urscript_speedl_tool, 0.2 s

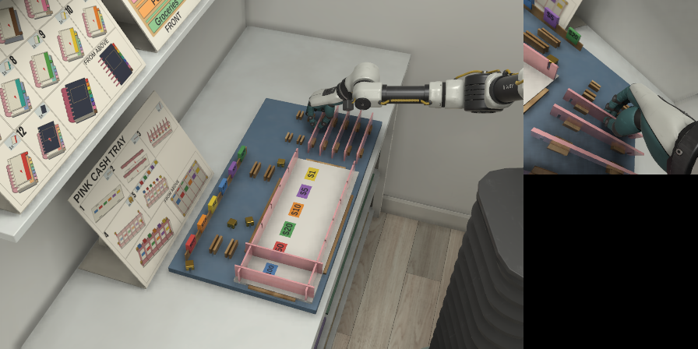R 141 1208 1445, -10 99 4, -93 -10 34, 0, tips 15 39 124, 24 53 125, 7 53 125, -10 40 61, -21 40 55. Base. Camera 1261, -2 70 71, 100 2 0

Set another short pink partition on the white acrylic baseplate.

speedl(in_tool([-0.001, -0.001, -0.032, 0.00, 0.00, 0.00]), a=5)
rq_move(254)
set_thumb([0.000, 0.000, 0.000])
set_index([0.000, 0.000, 0.000])
set_middle([0.000, 0.000, 0.000])
set_ring([0.000, 0.000, -0.007])
set_little([-0.001, 0.003, -0.005])
set_base([0.000, 0.000, 0.00])
